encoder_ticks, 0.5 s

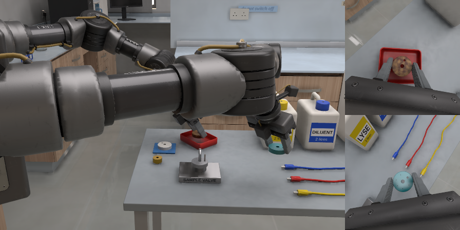R joints 91 12 -97 60 -60 -14 -56, 756 -114 127, 51 11 -86, 20 -98 0, 46. L joints 93 22 -121 73 -42 -14 -40, 734 230 43, 53 -2 -85, -4 -100 0, 47. Torso joints 753. Camera 89 -722 537, 46 81 -35, 87 -49 0
3087,2184,948,2732,1370,1889,1414,46,3109,2299,669,2875,1573,1894,1594,47,753

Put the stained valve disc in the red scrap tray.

3087,2185,948,2733,1370,1889,1415,37,3081,2292,665,2854,1596,1887,1582,38,753
